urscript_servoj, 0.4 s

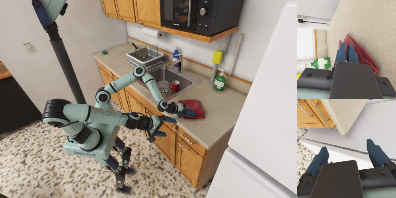R joints 25 8 36 122 -127 3 8, 478 -110 1070, 75 34 -57, 52 24 82, 94. L joints 22 54 41 100 28 -54 -154, 630 140 933, 92 10 -39, -38 -8 -92, 9. Torso joints 337. Camera 510 -637 1706, -18 76 -63, 98 15 -10
servoj([0.4428, 0.1372, 0.6229, 2.1343, -2.2147, 0.0542, 0.1359]) # right
rq_move(0) # right
servoj([0.3867, 0.9401, 0.7085, 1.7399, 0.4865, -0.9508, -2.6825]) # left
rq_move(230) # left
set_torso([0.337])

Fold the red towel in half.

servoj([0.4319, 0.1357, 0.6116, 2.1323, -2.2084, 0.0519, 0.1307]) # right
servoj([0.4038, 0.9198, 0.6750, 1.7515, 0.4047, -0.8410, -2.6456]) # left
rq_move(255) # left
